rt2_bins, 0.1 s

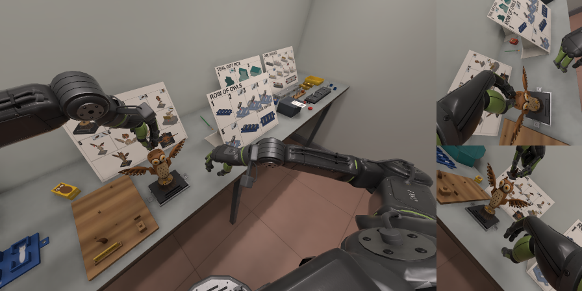R 432 -153 104, 24 21 -95, 73 61 32, 20, tips 15 29 125, 24 65 125, 6 65 125, -10 40 66, -22 39 59. L 502 26 230, -1 2 -100, -84 54 2, 4, tips 15 -37 125, 24 -54 125, 6 -58 125, -10 -43 56, -22 -41 51. Base. Camera 100 -32 551, 68 -27 -68, -37 -93 0

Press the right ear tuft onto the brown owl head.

0 128 128 128 128 128 128 201 128 128 128 128 128 128 128 128 128 128 128 128 128 128 128 128 127 128 127 128 142 255 128 128 128 128 128 128 128 128 128 128 128 128 128 128 128 128 128 128
